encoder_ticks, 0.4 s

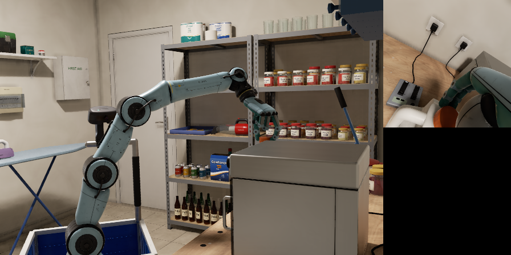R joints -96 16 6 60 -33 81 65, 284 696 285, 0 1 -100, 85 52 1, 37, tips 7 29 146, 29 80 149, 9 87 149, -12 51 67, -26 50 60. Camera 1584 51 470, -96 26 -10, 26 97 -3
960,2228,2113,2728,1670,2975,2782,37,7,29,146,29,80,149,9,87,149,-12,51,67,-26,50,60

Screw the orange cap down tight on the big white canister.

948,2276,2102,2679,1637,3075,2885,21,28,62,136,26,66,145,7,66,142,-13,51,66,-26,50,60
